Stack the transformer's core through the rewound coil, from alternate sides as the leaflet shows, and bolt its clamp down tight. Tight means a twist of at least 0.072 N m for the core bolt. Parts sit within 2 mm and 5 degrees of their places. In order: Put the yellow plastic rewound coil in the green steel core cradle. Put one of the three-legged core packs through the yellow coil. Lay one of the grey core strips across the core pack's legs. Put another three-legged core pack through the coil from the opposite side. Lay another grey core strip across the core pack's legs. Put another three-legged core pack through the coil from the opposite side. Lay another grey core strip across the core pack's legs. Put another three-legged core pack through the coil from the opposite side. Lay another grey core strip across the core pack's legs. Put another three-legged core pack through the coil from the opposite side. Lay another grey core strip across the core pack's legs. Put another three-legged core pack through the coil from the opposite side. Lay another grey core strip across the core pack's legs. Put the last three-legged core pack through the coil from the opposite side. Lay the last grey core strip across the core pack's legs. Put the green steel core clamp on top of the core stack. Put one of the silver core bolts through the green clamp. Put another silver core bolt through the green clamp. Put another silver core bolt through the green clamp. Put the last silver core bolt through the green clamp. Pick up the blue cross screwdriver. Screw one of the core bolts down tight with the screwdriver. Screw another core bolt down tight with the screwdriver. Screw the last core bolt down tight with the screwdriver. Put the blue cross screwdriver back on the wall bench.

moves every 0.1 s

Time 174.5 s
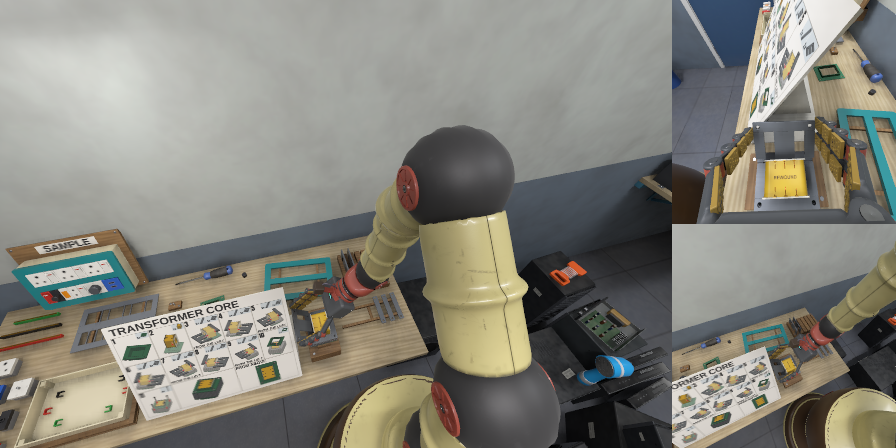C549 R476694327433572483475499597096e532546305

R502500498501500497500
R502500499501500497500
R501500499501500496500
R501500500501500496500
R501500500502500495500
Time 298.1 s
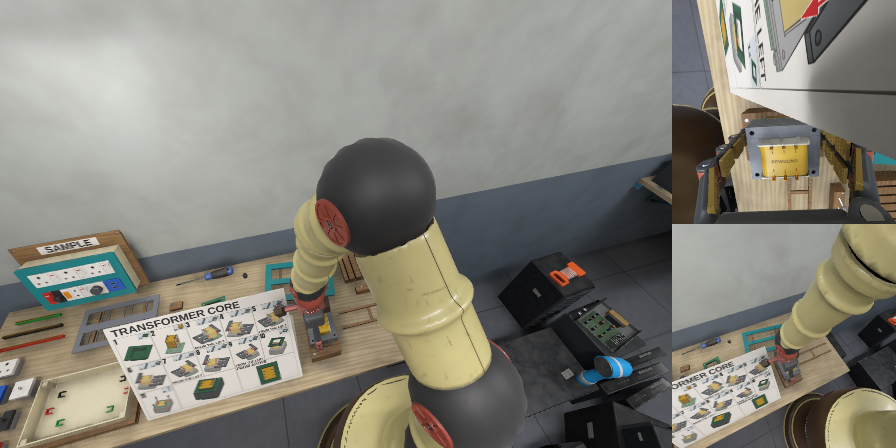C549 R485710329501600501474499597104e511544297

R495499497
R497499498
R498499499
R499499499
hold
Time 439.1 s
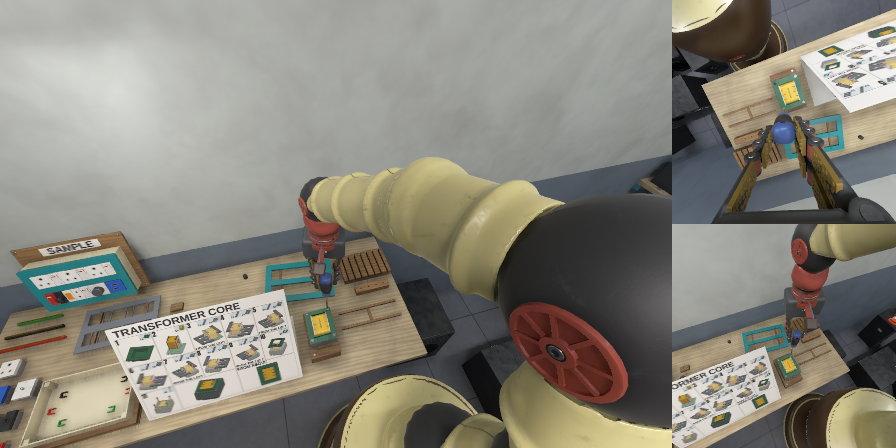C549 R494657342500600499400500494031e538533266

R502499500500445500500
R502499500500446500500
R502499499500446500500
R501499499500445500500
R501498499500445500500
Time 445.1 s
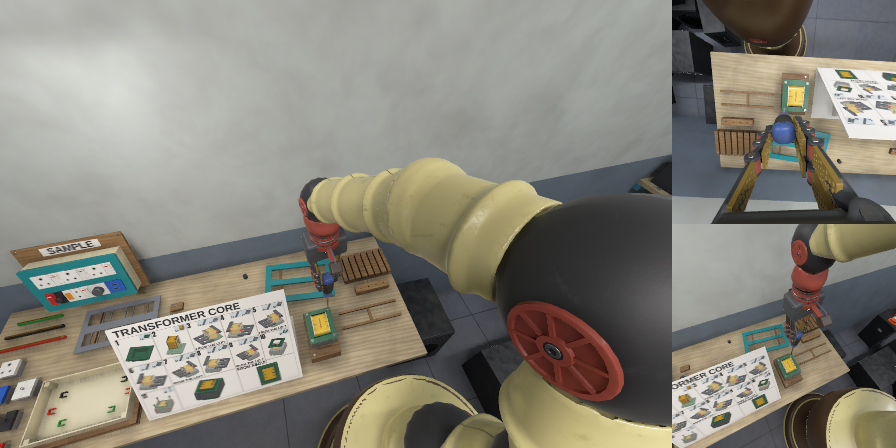C549 R494658342500600500410500456031e538533266

R501498499500446500500
R501498499500446500500
R501498499500445500500
R501498499500445500500
R501498499500445500500
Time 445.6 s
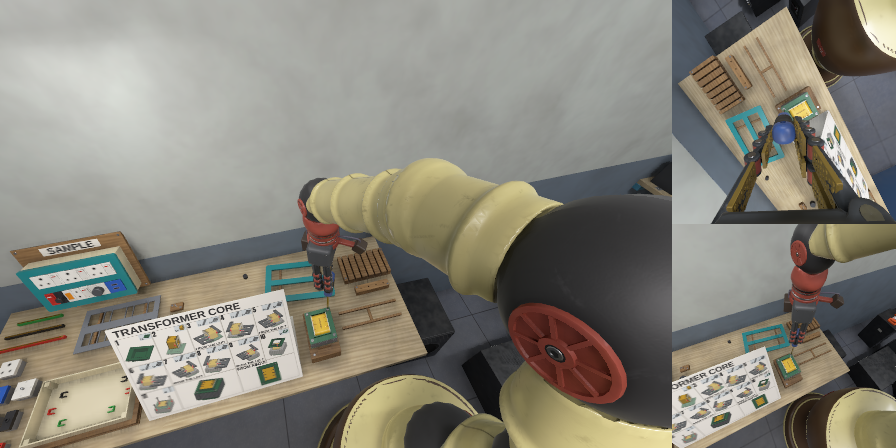C549 R494658342501600500487500401031e538533266

R502498499500446500500
R502498499500446501500
R502498499500446501500
R501498499500445500500
R501499499500449500500
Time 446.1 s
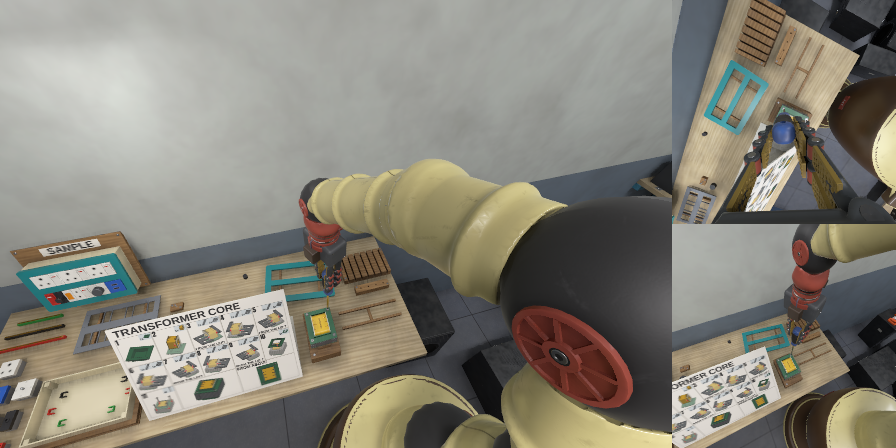C549 R495658342500600500575500434031e538533265

R500501499500467500500
R501503500
R501505499
R502505499500503500500
R502503499500516500500
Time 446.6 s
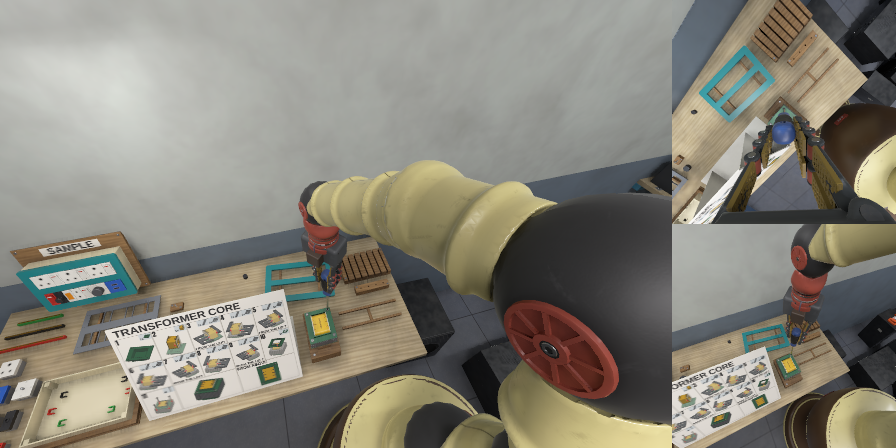C549 R494659343500600500585500447031e538533266

R502503499500532500500
R501502499500541500500
R501502499500543500500
R501502499500543500500
R502502499500543500500
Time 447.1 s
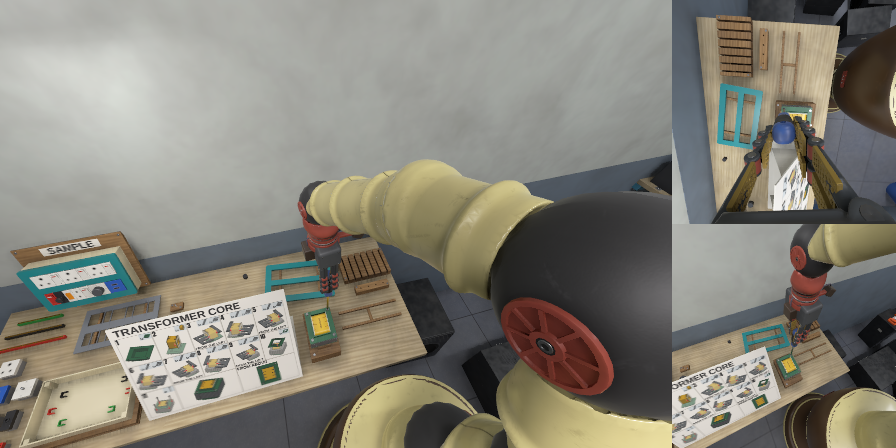C549 R494659343501600500529500404031e537533267

R502502499500544500500
R502502499500541501500
R502502499500526500500
R501502499500511500500
hold
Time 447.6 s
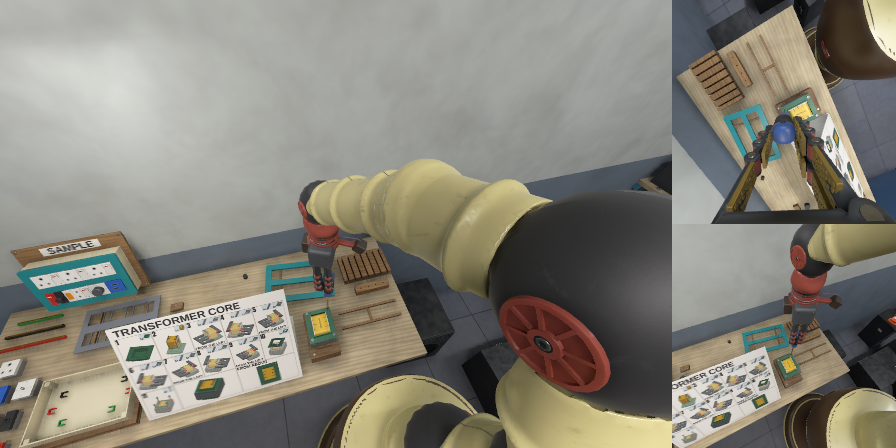C549 R494659343501600500482500402031e537533267

hold
R502502499500519501500
R502503499500539501500
R501502498500548500500
R501502498500549500500
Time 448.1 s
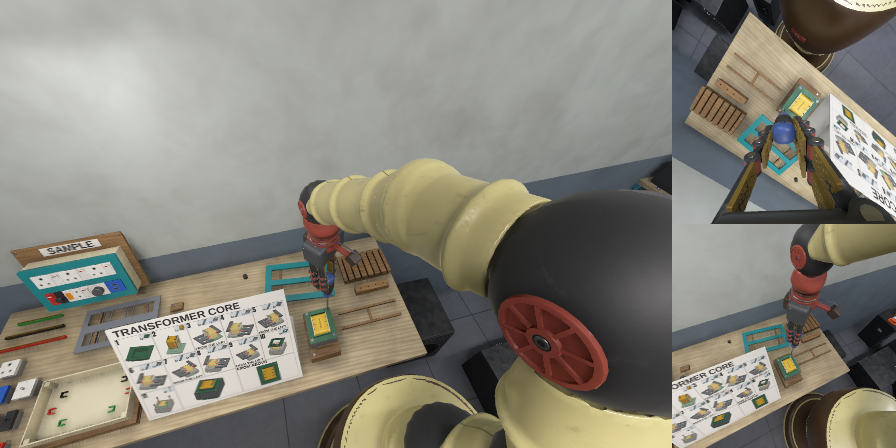C549 R494659343501600500436500423031e537533267

R501502498500549500500
R502502499500550501500
R502502499500550500500
R502502499500549500500
R502502499500549500500
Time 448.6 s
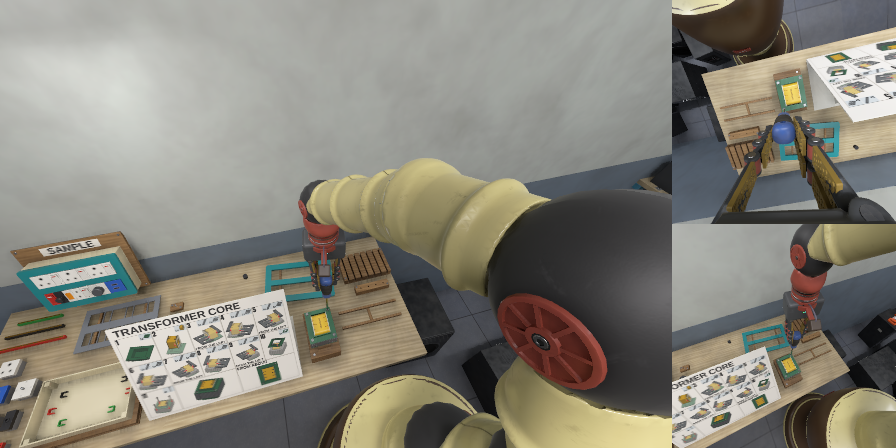C549 R494659343500600499400500499031e537533267

R502502499501546500500
R502502499501530500500
R502502499501512500500
R502502499500503500500
hold
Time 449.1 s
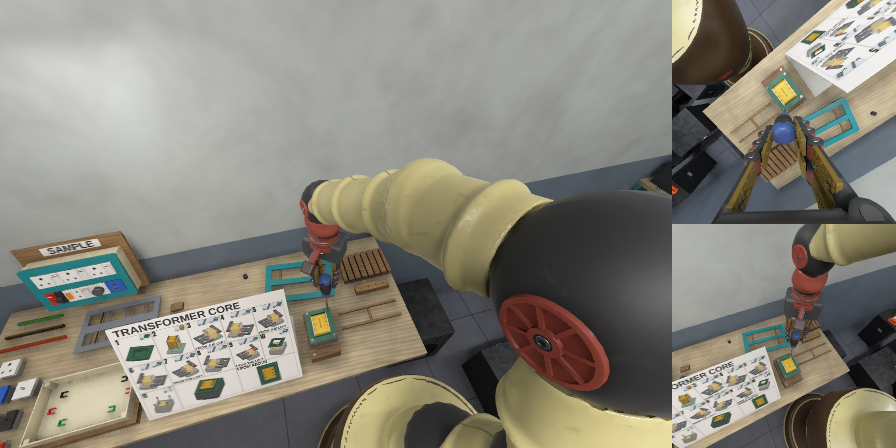C549 R494660343500600499406500534031e537533267

hold
R501502499501519500500
R501503499501539500500
R501503499500549500500
R502502499500549500500
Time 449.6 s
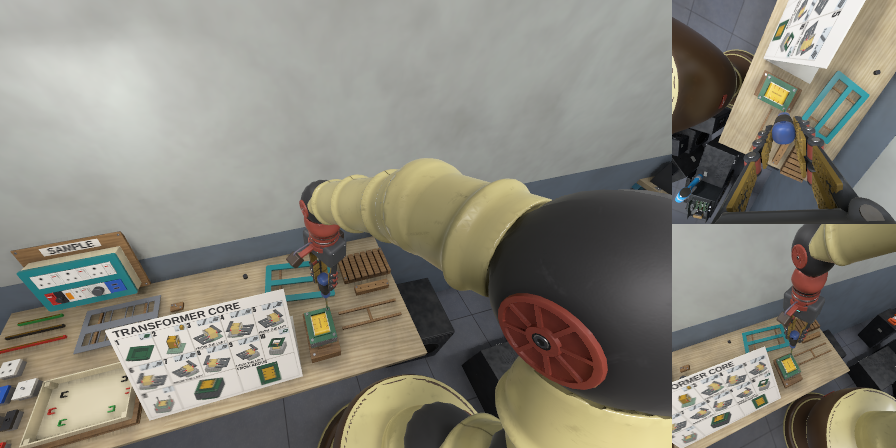C549 R494660343500600499436500577031e537533267

R502502499500549500500
R501502499501549500500
R501502499501549500500
R501502499500549500500
R501502499500550500500
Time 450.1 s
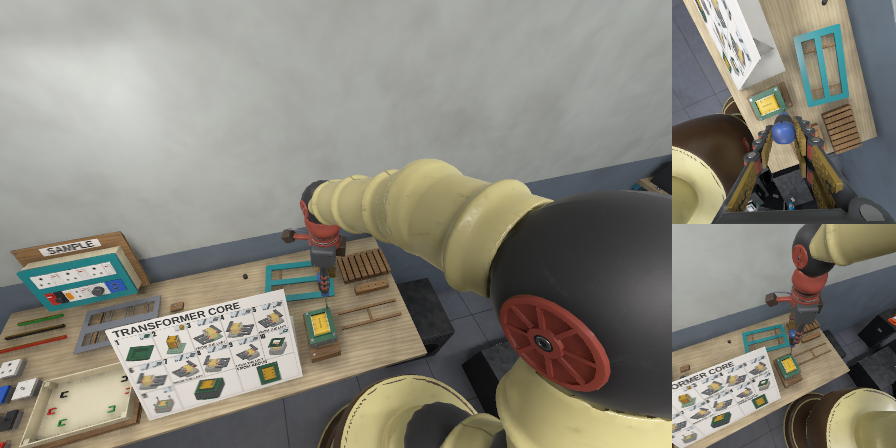C549 R494660343499600500517500599031e537533267

R501502499500546500500
R502502499500530500500
hold
hold
hold
R501498498
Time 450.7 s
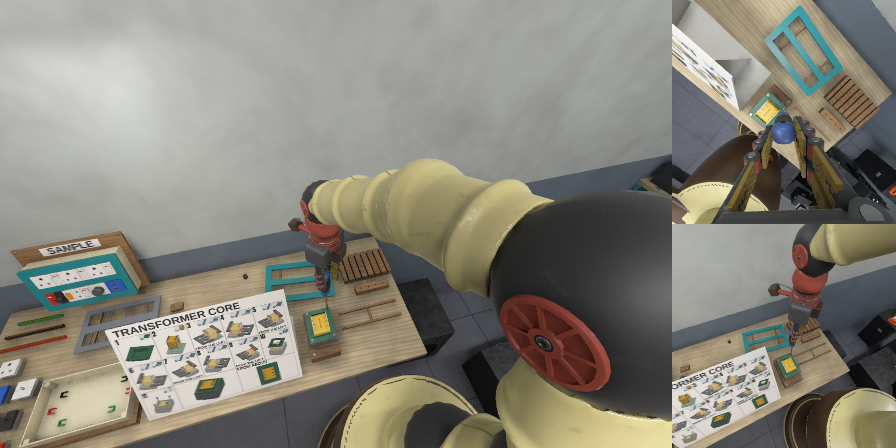C549 R494660343499600500550501587031e538533267

R501493498501497500500
R501492498500479500500
R501494499500459500500
R501498499500448500500
R501499500500446500500
